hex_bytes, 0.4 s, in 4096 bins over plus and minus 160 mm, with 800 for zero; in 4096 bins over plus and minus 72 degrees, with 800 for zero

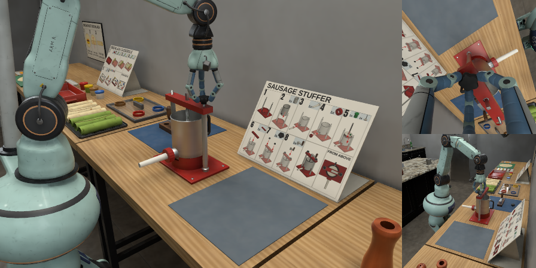R 1 291 971, 0 100 0, -92 0 40, 32, tips 0 -24 146, 21 13 146, -21 12 146. Base. Camera 566, -1 40 92, 100 3 0

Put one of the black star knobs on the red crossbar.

80280282D7F27FBC68E08800800800800800800800800800800800800
